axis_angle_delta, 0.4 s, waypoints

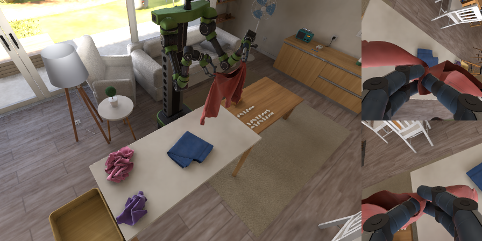R 597 -205 1353, 67 24 -70, -10 -91 -41, 0, tips 0 -3 145, 12 3 146, -12 6 147. L 595 134 1353, 46 -54 -70, 16 -73 67, 0, tips 0 7 146, 12 -5 146, -12 -5 148. Base. Camera 1319 -1135 2140, -49 45 -75, 62 78 5

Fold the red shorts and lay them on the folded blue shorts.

right position: 0.0 0.0 0.0; rotation: -0.45 -0.87 0.21 0.1; gripper: 0.0; thumb: 0.0 3.2 -2.4; index: 0.0 -2.5 -1.5; middle: 0.0 -2.7 -1.6
left position: 0.0 0.0 0.0; thumb: 0.0 -3.4 -2.3; index: 0.0 2.6 -1.5; middle: 0.0 2.9 -1.8
